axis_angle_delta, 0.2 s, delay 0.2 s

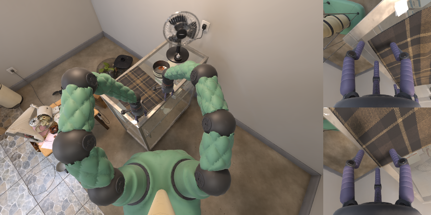R 609 -88 12, 0 0 -100, 80 60 0, 67. L 450 120 12, 0 0 -100, 80 60 0, 68. Camera 40 -4 925, 46 -3 -89, -7 -100 0

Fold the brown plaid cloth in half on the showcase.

right position: -0.6 -0.4 -0.3; rotation: 0.03 -0.07 1.00 1.5
left position: -1.1 -0.9 -0.2; rotation: 0.03 -0.07 1.00 1.5; gripper: 6.8
